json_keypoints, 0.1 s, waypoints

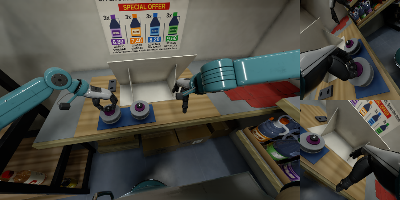R 416 -191 173, 0 0 -100, 100 -1 0, 96, tips 15 -12 123, 24 105 125, 6 106 125. L 473 133 109, 0 0 -100, -23 97 0, 24, tips 16 -26 124, 24 -65 125, 6 -65 125. Base. Camera 129 -13 527, 65 -11 -75, -16 -99 0
{"right": {"points": [416.1, -191.0, 292.7, 358.3, -190.6, 172.6, 474.3, -191.6, 172.8], "thumb": [14.7, -11.7, 123.0], "index": [23.7, 104.7, 124.7], "middle": [6.0, 106.4, 124.9]}, "left": {"points": [473.5, 132.9, 229.3, 468.0, 154.0, 109.2, 477.9, 111.2, 109.3], "thumb": [15.6, -26.0, 124.1], "index": [24.1, -65.1, 125.2], "middle": [5.9, -64.8, 125.0]}, "base": [0.0, 0.0, 0.000]}

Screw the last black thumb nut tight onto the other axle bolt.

{"right": {"points": [416.3, -190.9, 292.6, 358.5, -190.3, 172.6, 474.5, -191.9, 172.7], "thumb": [14.7, -12.1, 123.5], "index": [23.8, 105.1, 124.3], "middle": [6.9, 105.7, 125.7]}, "left": {"points": [473.3, 131.4, 228.6, 475.7, 145.6, 108.6, 469.6, 117.2, 108.6], "thumb": [16.7, -40.7, 120.2], "index": [22.8, -57.2, 123.1], "middle": [5.5, -58.1, 122.1]}, "base": [0.1, 0.0, 0.000]}
